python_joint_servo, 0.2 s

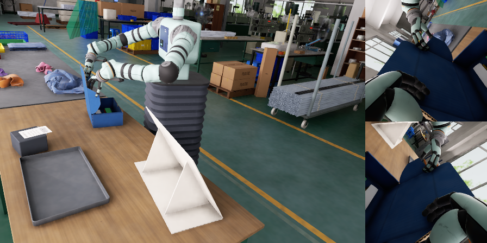R joints 52 46 -60 92 97 -41 -28, 505 -64 1009, 24 19 -95, 21 95 24, 50, tips 13 8 105, 18 70 105, 4 70 105. L joints 34 62 -46 107 87 -39 -17, 473 189 1008, 28 -13 -95, -44 87 -24, 50, tips 13 -8 105, 18 -70 105, 3 -71 105. Torso joints 381. Base. Camera 479 1553 1462, -32 -86 -40, -95 30 10
right.servo_j([0.913, 0.797, -1.039, 1.602, 1.698, -0.724, -0.488])
right.gripper.move(0.050)
right.move_thumb(0.013, 0.008, 0.105)
right.move_index(0.018, 0.070, 0.105)
right.move_middle(0.004, 0.070, 0.105)
left.servo_j([0.593, 1.084, -0.799, 1.860, 1.518, -0.684, -0.299])
left.gripper.move(0.050)
left.move_thumb(0.013, -0.008, 0.105)
left.move_index(0.018, -0.070, 0.105)
left.move_middle(0.003, -0.071, 0.105)
torso.move(0.381)
base.move(0.000, 0.000, 0.000)

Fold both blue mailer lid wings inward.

right.servo_j([0.914, 0.797, -1.041, 1.602, 1.694, -0.722, -0.482])
right.move_thumb(0.015, 0.008, 0.105)
right.move_index(0.018, 0.069, 0.105)
right.move_middle(0.003, 0.071, 0.105)
left.servo_j([0.593, 1.083, -0.799, 1.861, 1.513, -0.684, -0.292])
left.move_thumb(0.016, -0.008, 0.105)
left.move_middle(0.002, -0.072, 0.106)
